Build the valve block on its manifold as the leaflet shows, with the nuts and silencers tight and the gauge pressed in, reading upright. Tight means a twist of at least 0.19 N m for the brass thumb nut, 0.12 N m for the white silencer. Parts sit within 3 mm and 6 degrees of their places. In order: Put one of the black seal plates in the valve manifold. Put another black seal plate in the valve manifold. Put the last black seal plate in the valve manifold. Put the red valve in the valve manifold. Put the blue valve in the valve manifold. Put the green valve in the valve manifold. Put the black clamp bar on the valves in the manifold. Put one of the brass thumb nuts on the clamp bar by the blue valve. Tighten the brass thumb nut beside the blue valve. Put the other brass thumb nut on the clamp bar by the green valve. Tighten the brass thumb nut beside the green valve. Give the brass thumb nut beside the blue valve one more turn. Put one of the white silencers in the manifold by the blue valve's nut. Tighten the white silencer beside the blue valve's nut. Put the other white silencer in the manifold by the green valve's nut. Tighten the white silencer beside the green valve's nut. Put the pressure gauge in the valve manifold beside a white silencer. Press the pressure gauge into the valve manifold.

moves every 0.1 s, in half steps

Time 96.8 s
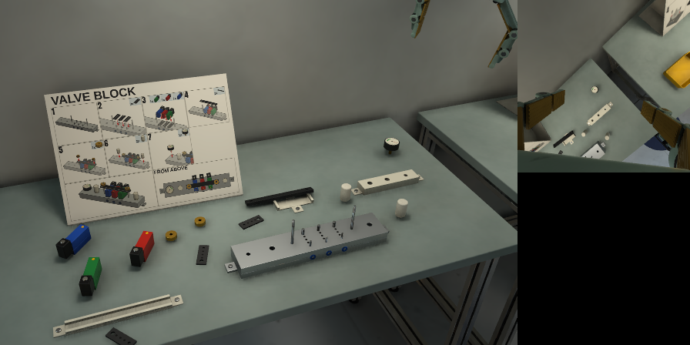C535 R617619544494597525585518450176e654442461

hold
R500504500
R500512500e500512500
R500522500e501524499
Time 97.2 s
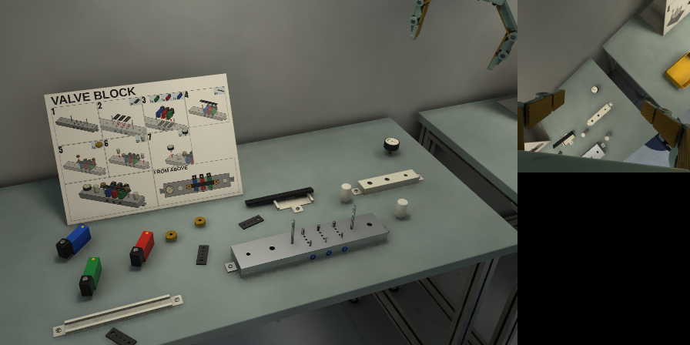C535 R617621544494597525585518450176e654443462

R500532500e503534497
R500542500e500540500
R500552500e497546506
R500552500e496546507
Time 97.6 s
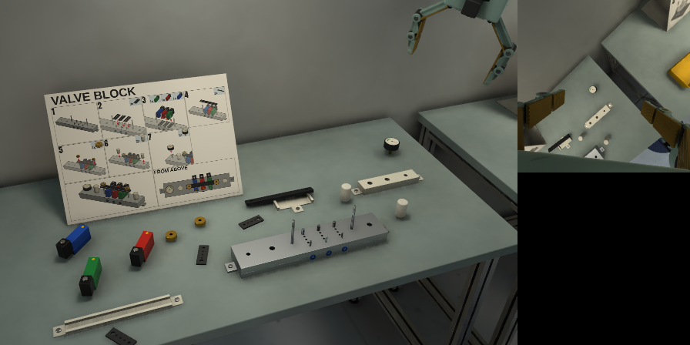C535 R617631544494597525585518450176e653452462

R500546500e499542501
R500540500e501540499
R500540500e501540499
R500542500e500540500
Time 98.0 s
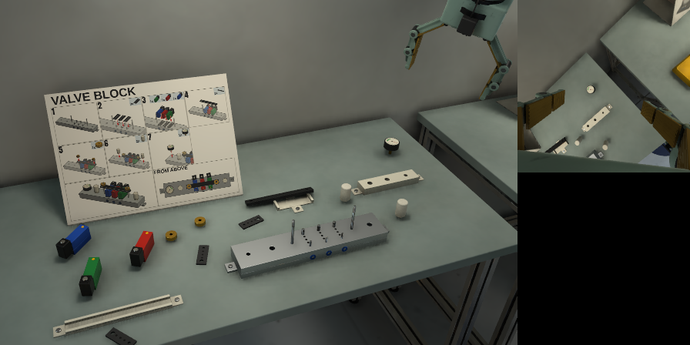C535 R617640544494597525585518450176e653461463

R500540500e501540499
R500538500e501540499
R500540500e500540500
R500540500e501540499
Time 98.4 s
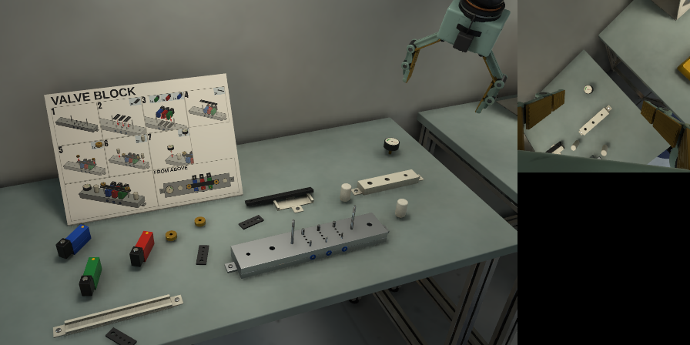C535 R617649544494597525585518450176e653470463

R500542500e500542500
R500540500e500542500
R500542500e500540500
R501540499e500540500
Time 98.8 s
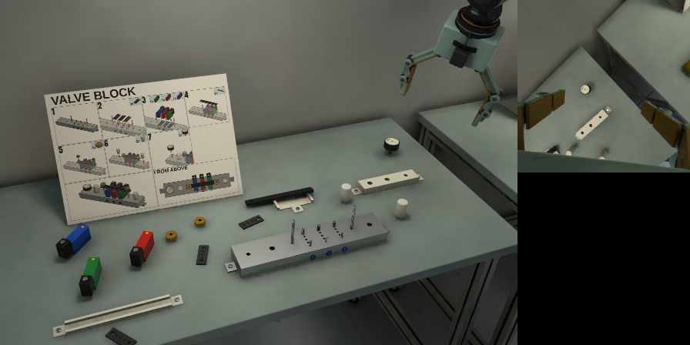C535 R617658544494597525585518450176e653479463

R500538500e501538499
R500536500e501538499
R500536500e501538496
R500530500e504538490
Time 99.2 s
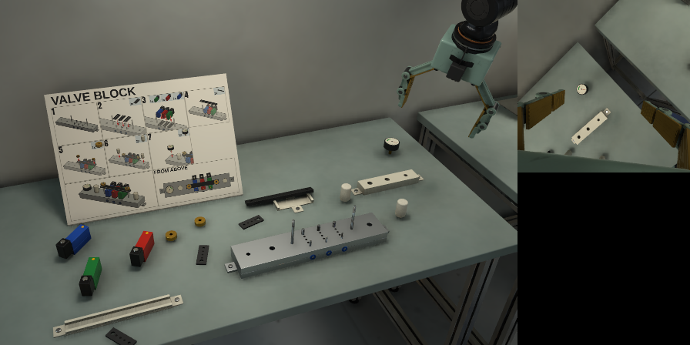C535 R617666544494597525585518450176e653487462

R500518500e504526490
R500506500
hold
hold
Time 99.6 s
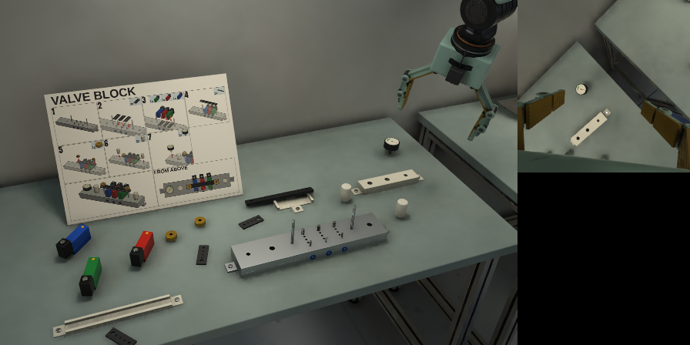C535 R617668545494597525585518450176e654491461

hold
hold
R494502497500498500460
R487502493500496500460
